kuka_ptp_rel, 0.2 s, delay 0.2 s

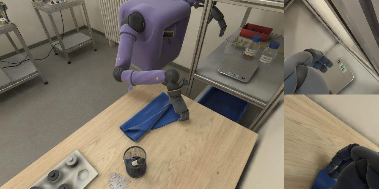R joints 40 51 -23 96 32 -83 44, 565 -452 916, -2 0 -100, 88 -47 -2, 30, tips 16 13 105, 26 59 107, 7 59 107. L joints 120 6 -83 94 77 -96 87, 469 -46 1175, 0 0 -100, -100 0 0, 83, tips 17 11 104, 26 -92 107, 7 -92 107. Torso joints 325. Camera 771 -931 1553, -49 52 -70, 74 67 -3

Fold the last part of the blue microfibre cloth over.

R: GRIP(20.2)
R: SET_index({index_x 0.0, index_y -3.4, index_z 0.0})
R: SET_middle({middle_x 0.0, middle_y -3.4, middle_z 0.0})
